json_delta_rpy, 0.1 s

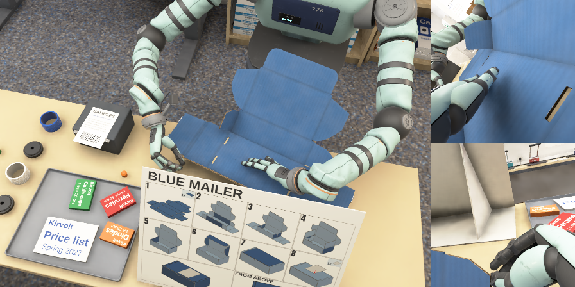R 664 -182 812, 12 82 -57, 99 -15 0, 3, tips 13 32 105, 18 47 106, 4 47 105. L 610 55 760, 2 -14 -99, 32 94 -12, 25, tips 47 -88 62, 22 -121 81, 4 -129 85. Base. Camera 1126 69 1717, -52 -17 -84, -34 94 2

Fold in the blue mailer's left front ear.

{"right": {"position": {"x": -2.6, "y": 2.2, "z": 1.4}}, "left": {"grip": 0.12}}
